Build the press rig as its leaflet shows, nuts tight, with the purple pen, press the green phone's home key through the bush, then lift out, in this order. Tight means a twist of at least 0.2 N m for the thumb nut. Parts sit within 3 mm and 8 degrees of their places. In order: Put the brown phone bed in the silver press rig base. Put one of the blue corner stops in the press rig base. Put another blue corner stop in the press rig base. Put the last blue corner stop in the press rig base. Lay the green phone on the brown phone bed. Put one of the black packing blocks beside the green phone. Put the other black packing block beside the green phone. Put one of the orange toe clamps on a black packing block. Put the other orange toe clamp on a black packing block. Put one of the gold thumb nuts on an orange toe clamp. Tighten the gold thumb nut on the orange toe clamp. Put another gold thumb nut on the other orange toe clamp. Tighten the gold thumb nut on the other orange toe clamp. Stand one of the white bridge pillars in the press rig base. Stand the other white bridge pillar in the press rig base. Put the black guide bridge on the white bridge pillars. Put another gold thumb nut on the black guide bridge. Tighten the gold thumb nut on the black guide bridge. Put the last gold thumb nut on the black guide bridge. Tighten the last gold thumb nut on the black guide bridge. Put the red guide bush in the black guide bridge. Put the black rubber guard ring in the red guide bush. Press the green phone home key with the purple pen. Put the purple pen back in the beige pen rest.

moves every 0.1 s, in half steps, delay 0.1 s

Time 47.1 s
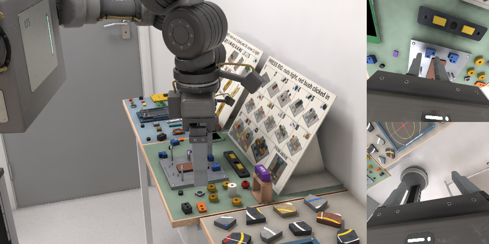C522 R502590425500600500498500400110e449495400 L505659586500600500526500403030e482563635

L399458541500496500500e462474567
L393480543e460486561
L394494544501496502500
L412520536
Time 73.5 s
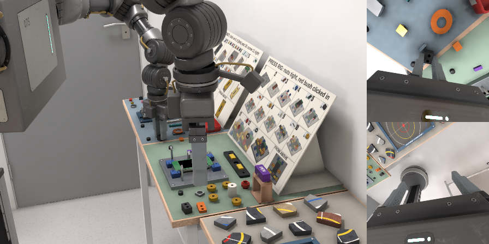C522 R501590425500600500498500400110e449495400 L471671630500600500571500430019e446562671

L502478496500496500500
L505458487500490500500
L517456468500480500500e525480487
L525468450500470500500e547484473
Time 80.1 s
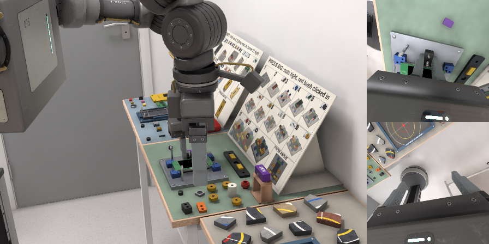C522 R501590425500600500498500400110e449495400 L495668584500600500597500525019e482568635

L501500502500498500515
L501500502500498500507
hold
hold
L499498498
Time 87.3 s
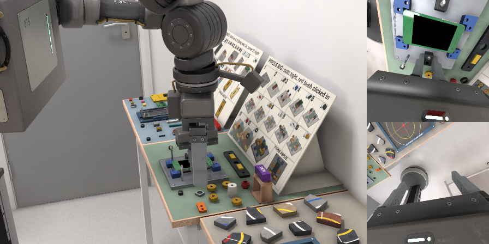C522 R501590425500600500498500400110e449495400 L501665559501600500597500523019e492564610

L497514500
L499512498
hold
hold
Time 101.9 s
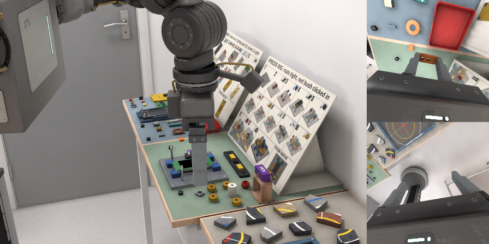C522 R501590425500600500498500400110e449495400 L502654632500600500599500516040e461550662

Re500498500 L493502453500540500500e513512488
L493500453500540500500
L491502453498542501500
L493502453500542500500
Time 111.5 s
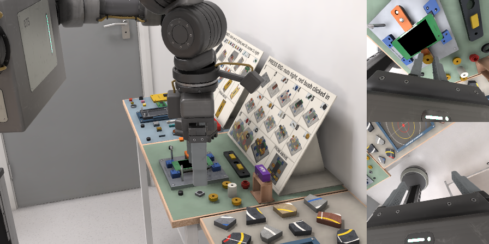C522 R501590425500600500498500400110e449494400 L501660561500600500586500448024e492562613

hold
hold
hold
hold
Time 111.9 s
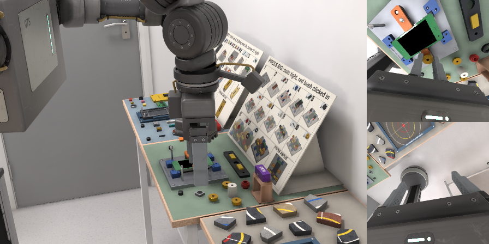C522 R501590425500600500498500400110e449494401 L501660561500600500586500448024e492561613

L500496500
L500490500
hold
hold
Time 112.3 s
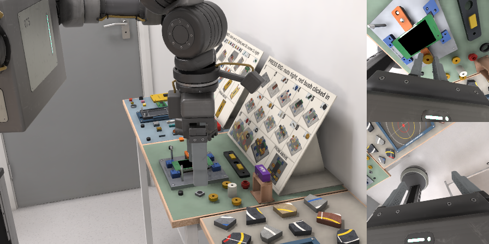C522 R502590425500600500498500400110e449494400 L501658561501600500586500448024e492560613

hold
hold
hold
hold
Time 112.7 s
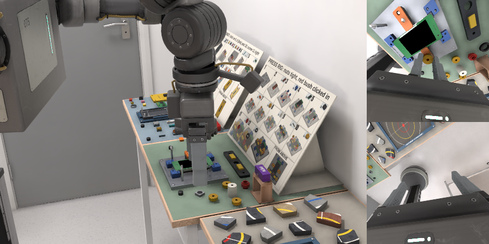C522 R501590425500600500498500400110e449494400 L501658561501600500586500448024e492560613

L499502498498500501500
L499506498
L498510501
L498510501
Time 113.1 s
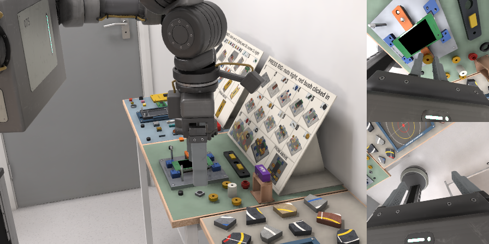C522 R501590425500600500498500400110e449494400 L501659561500600499586500449024e491561613

L500510500
hold
hold
L500498500
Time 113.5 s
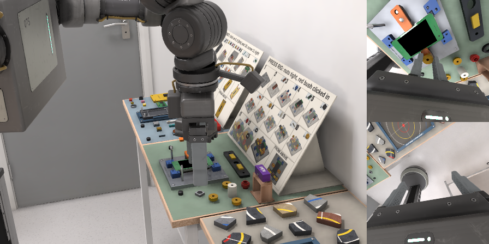C522 R501590425500600500498500400110e449494400 L501660561500600500586500448024e491562613

hold
hold
hold
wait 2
L499498498500546500500
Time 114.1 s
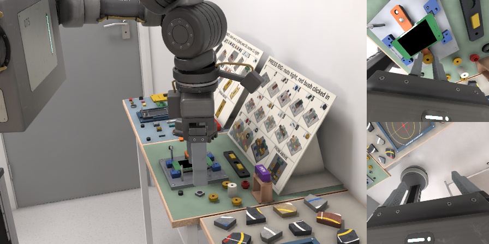C522 R501590425500600500498500400110e449494400 L501660561500600500586500448024e491562613

L500498497500592500500
L499498498500616500500
L499498498499618498500e507472485
L499498498499618498500
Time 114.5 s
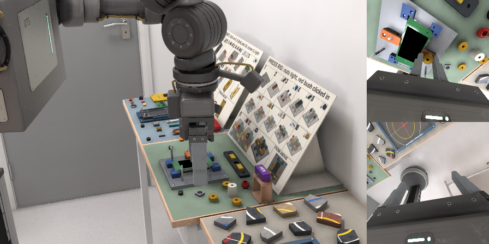C522 R501590425500600500498500400110e449494400 L501660561500600500541500409024e492560612

L500498500500618500500
L500498500500618500500
L500500500499620498500
Re502500499 L500498500499620498500e502490496
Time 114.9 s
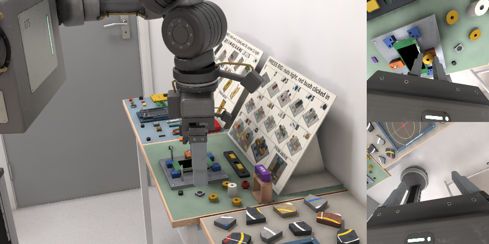C522 R501590425500600500498500400110e448495401 L501661561500600500460500408024e493555609

L500498500500616500500
Re502498499 L500498500500616500500e500500500
L500500500500620500500
Re501498502 L500500500500618500500e500498500
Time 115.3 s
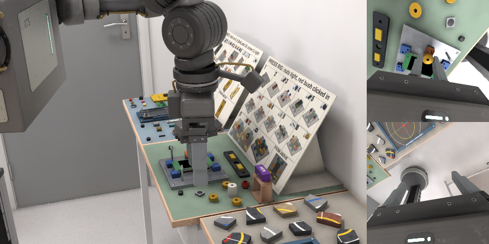C522 R501590425500600500498500400110e449495400 L501661561500600500406500467024e493553608

Re501500502 L500500500500618500500e498504504
L500500500498618501500
L501500502498618501500e500502503
L501500502499618498500
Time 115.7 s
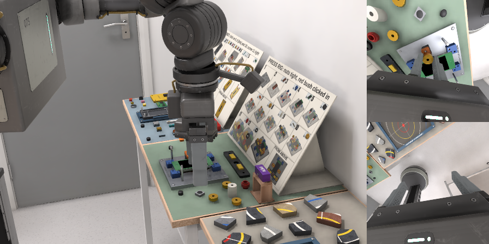C522 R501590425500600500498500400110e449494401 L501661561499600500417500556024e493553608

L501500502499610498500
L501500502500574500500
L501500502500530500500
hold
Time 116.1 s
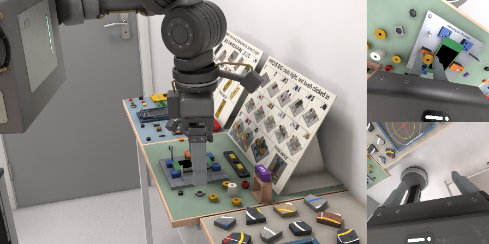C522 R501590425500600500498500400110e448495401 L501661561499600500457500590024e494551607

hold
L503500500500500500514
L503500500500500500510
hold
L500500500
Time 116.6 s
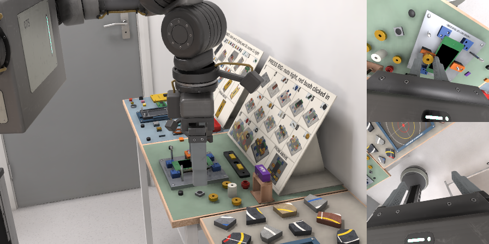C522 R501590425500600500498500400110e448495401 L501661561499600500458500591033e494551607

L497500500500492500500
L497500500500456500500
L497500500500414500500
L500500500500390500500
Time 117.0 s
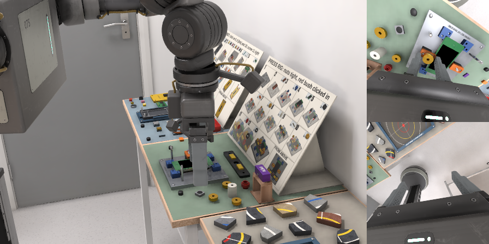C522 R501590425500600500498500400110e448495401 L501661561499600500448500585034e494552608

L501500502500384500500
L498500501500386500500
L498500501500384500500
L497500500501384502500
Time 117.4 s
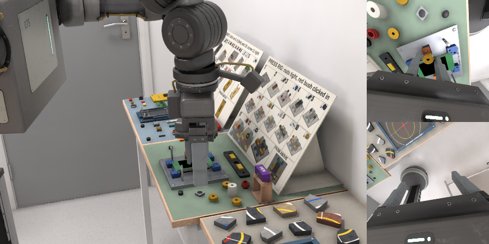C522 R501590425500600500498500400110e448495401 L501661561500600499401500513034e492558612

L500500500501386502500
L500500500502388499500
L502500499502386499500
L500500500500384500500e496514505
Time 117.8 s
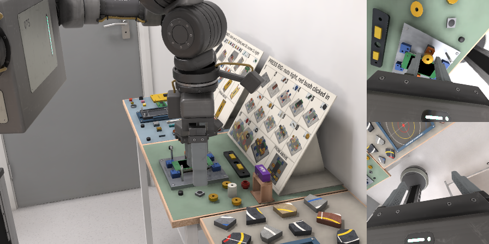C522 R501590425500600500498500400110e448495401 L501661561500600500421500438034e491563614

L500500500500384500500
L500500500500386500500
L499502498501386502500
L500500500501384502500e500500497
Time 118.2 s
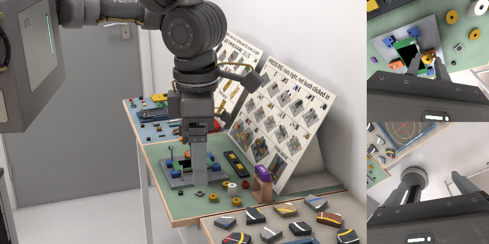C522 R501590425500600500498500400110e449494401 L501661561500600499490499400034e490567615

L500500500500384500500
L500496500500384500500e500498500
L497500500501386502500e500500500
L500498500500386500500e502496496
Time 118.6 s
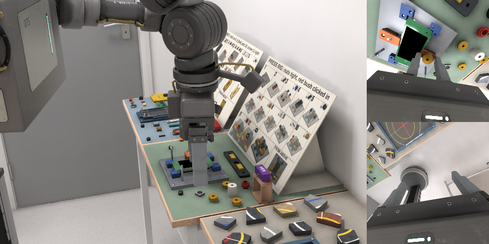C522 R501590425500600500498500400110e449494400 L501661561500600499558500418034e490567615

L500500500500386500500e502494499
L500500500500386500500e502494499
L500500500501384502500
L498500501501386502500e500502497
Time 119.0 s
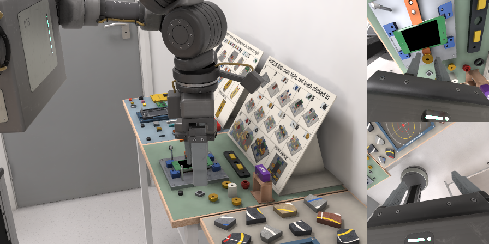C522 R501590425500600500498500400110e449494401 L501660561500600499599500485034e490565615

L498500501501384502500e500500500
L500500500500384500500
L500502500500392500500e500498500
L500500500500428500500
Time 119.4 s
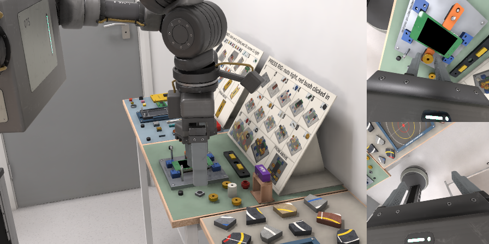C522 R501590425500600500498500400110e449494401 L501661561500600500580500560034e490567615

hold
hold
L498500501500500500466
hold
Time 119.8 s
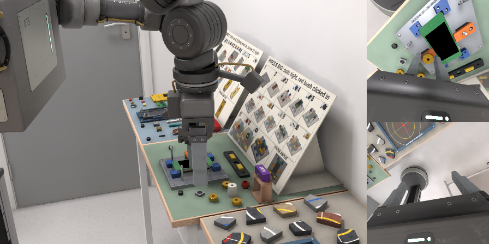C522 R501590425500600500498500400110e449494400 L501661561500600500557500582034e490566615

hold
hold
L500500500500508500500
L500500500500546500500e504486495
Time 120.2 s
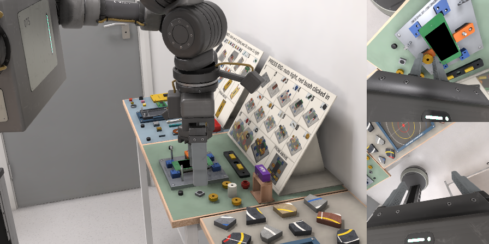C522 R501590425500600500498500400110e449494400 L501661561500600500557500582024e490566615

L502500499500588500500
L502500499500612500500
L502500499500618500500e506476491
L502500499499616498500
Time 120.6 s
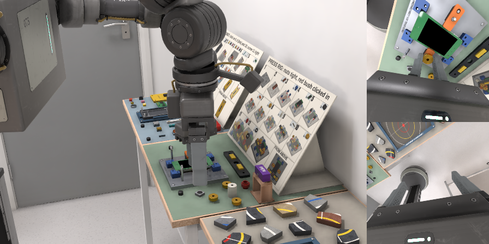C522 R501590425500600500498500400110e449494400 L501661561500600500589500545024e491563613

L502500499499616498500
L500500500500616500500e505478489
L500500500500618500500
L500500500500618500500e505472487
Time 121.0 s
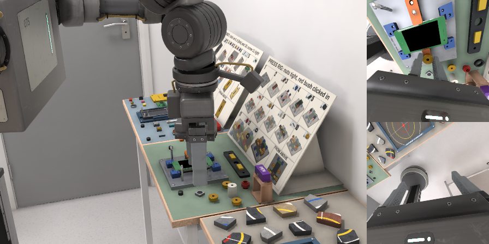C522 R501590425500600500498500400110e449494400 L501661561500600500594500466024e492558611

L500500500499616498500
L500500500499618498500
L500500500500618500500e500494497
L500500500500616500500
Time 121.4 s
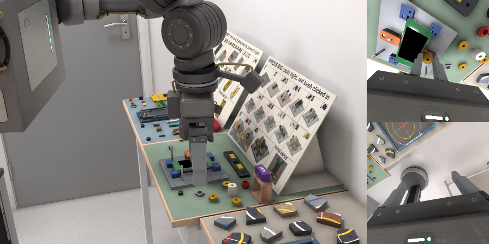C522 R501590425500600500498500400110e449494400 L501661561500600500539500408024e493554609

L500500500498616501500e500500500
L500500500500616500500
L500500500499616498500e500498500
L500500500497618500500e499504506
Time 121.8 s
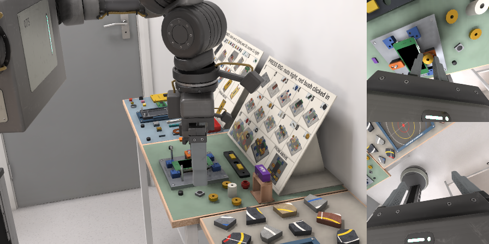C522 R501590425500600500498500400110e449494401 L501661561500600500451500413024e494553608

L500500500498618501500
Re502500499 L500500500498616501500e498504504
L500500500500616500500
Re503500498 L500500500498618501500e499504506
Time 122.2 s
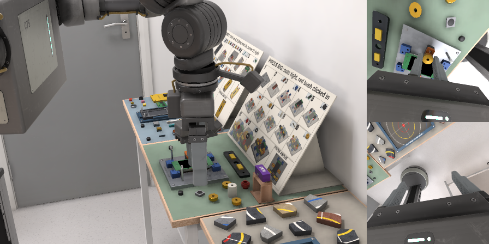C522 R501590425500600500498500400110e448495401 L501661561500600500406500467024e493553608

L500500500498616501500e500504503
L500500500500618500500
Re500502500 L500500500500618500500e500502500
L500500500500618500500
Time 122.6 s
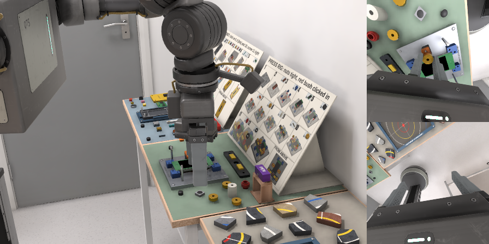C522 R501590425500600500498500400110e448495400 L501661561500600500417500555024e493553608

L500500500500610500500
L500500500500572500500
hold
hold
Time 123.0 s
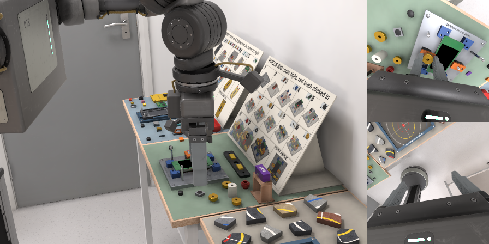C522 R501590425500600500498500400110e449495400 L501661561500600500464500593024e494551607

hold
L500500500500500500515
L500500500500500500509
hold
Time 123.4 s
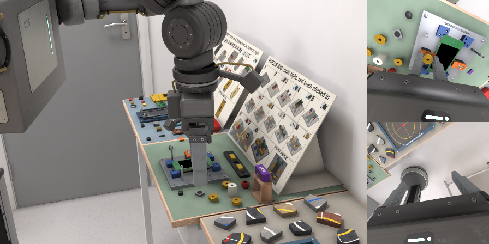C522 R501590425500600500498500400110e449495400 L501661561500600500465500594028e494551607

hold
L500500500500476500500
L498500501500432500500
L498500501500398500500
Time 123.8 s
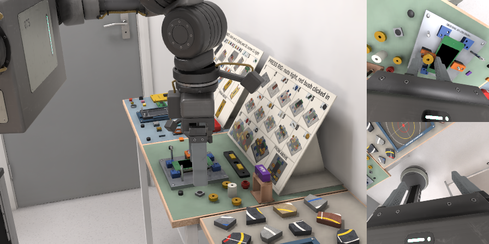C522 R501590425500600500498500400110e448495400 L501661561500600500454500589033e494552607

L500500503500386500500
L500500500500384500500
L502500499500382500500
L502500499500382500500
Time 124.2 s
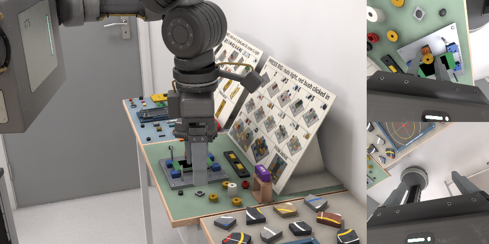C522 R501590425500600500498500400110e448495400 L501661561500600500405500530033e493557610

L500500500500382500500e495518511
L498500501500382500500
L500498500500384500500
L500500500501380502500
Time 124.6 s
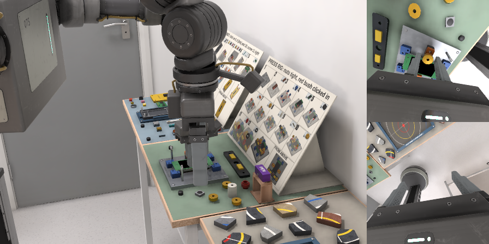C522 R501590425500600500498500400110e449495400 L501661561500600499419499441033e491562613

L500500500501382502500
L500502500500382500500
L500502500502384499500e495518506
L498500501501384502500e500500497
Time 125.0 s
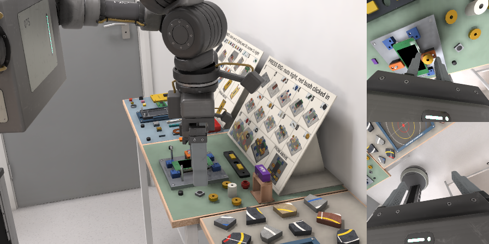C522 R501590425500600500498500400110e449495400 L501661561500600499478499402033e490566615

L500500500500382500500e502494496
L500500500500382500500
L497500500501384502500e500502497
L500500500501382502500e502496496
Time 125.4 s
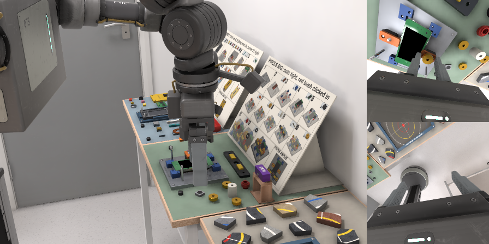C522 R501590425500600500498500400110e449495400 L501661561500600499556499417033e490567615

L500498500500382500500
L499500498500384500500e500498500
L500498500501382502500
L501498502501384502500e502496496
